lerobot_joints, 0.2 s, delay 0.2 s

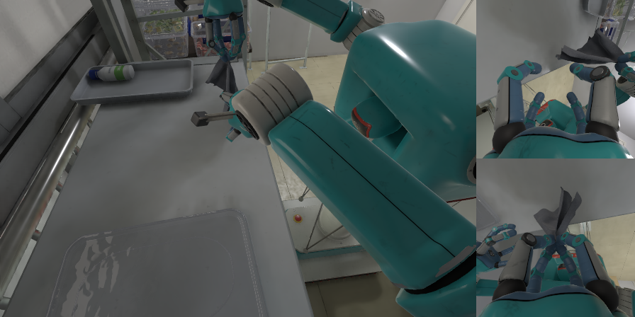R joints 111 40 -58 69 113 -107 -144, 489 -84 1096, -6 22 -97, -90 -44 -4, 3, tips 0 -9 121, 7 0 120, 0 7 120, -4 0 119. L joints 99 61 -70 101 -50 54 14, 471 50 1034, 3 -75 -66, 73 -43 52, 60, tips 0 37 124, 37 0 123, 0 -37 123, -37 0 123. Torso joints 311. Camera 523 410 1328, -6 -64 -77, -99 12 -2
{"right_j1.pos": 110.7, "right_j2.pos": 40.3, "right_j3.pos": -57.9, "right_j4.pos": 68.9, "right_j5.pos": 113.0, "right_j6.pos": -107.0, "right_j7.pos": -144.2, "right_grip.pos": 2, "right_thumb_x.pos": 0.0, "right_thumb_y.pos": -9.3, "right_thumb_z.pos": 120.9, "right_index_x.pos": 7.4, "right_index_y.pos": 0.0, "right_index_z.pos": 120.3, "right_middle_x.pos": 0.0, "right_middle_y.pos": 6.6, "right_middle_z.pos": 119.7, "right_ring_x.pos": -4.2, "right_ring_y.pos": 0.0, "right_ring_z.pos": 118.5, "left_j1.pos": 99.4, "left_j2.pos": 61.4, "left_j3.pos": -69.8, "left_j4.pos": 101.0, "left_j5.pos": -50.3, "left_j6.pos": 53.6, "left_j7.pos": 14.2, "left_grip.pos": 48, "left_thumb_x.pos": 0.0, "left_thumb_y.pos": 36.8, "left_thumb_z.pos": 123.6, "left_index_x.pos": 36.6, "left_index_y.pos": 0.0, "left_index_z.pos": 123.1, "left_middle_x.pos": 0.0, "left_middle_y.pos": -36.8, "left_middle_z.pos": 123.5, "left_ring_x.pos": -36.7, "left_ring_y.pos": 0.0, "left_ring_z.pos": 123.4, "t1.pos": 311.3}

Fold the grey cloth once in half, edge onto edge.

{"right_j1.pos": 109.5, "right_j2.pos": 41.5, "right_j3.pos": -55.3, "right_j4.pos": 73.2, "right_j5.pos": 111.2, "right_j6.pos": -108.1, "right_j7.pos": -157.0, "right_grip.pos": 0, "right_thumb_x.pos": 0.0, "right_thumb_y.pos": 1.0, "right_thumb_z.pos": 114.7, "right_index_x.pos": -8.4, "right_index_y.pos": 0.0, "right_index_z.pos": 110.0, "right_middle_x.pos": 0.0, "right_middle_y.pos": -8.3, "right_middle_z.pos": 110.4, "right_ring_x.pos": 7.6, "right_ring_y.pos": 0.0, "right_ring_z.pos": 111.1, "left_j1.pos": 99.4, "left_j2.pos": 61.4, "left_j3.pos": -69.8, "left_j4.pos": 101.0, "left_j5.pos": -50.4, "left_j6.pos": 53.6, "left_j7.pos": 14.2, "left_grip.pos": 47, "left_thumb_x.pos": 0.0, "left_thumb_y.pos": 36.9, "left_thumb_z.pos": 123.5, "left_index_x.pos": 36.7, "left_index_y.pos": 0.0, "left_index_z.pos": 123.1, "left_middle_x.pos": 0.0, "left_middle_y.pos": -36.9, "left_middle_z.pos": 123.4, "left_ring_x.pos": -36.7, "left_ring_y.pos": 0.0, "left_ring_z.pos": 123.4, "t1.pos": 311.3}
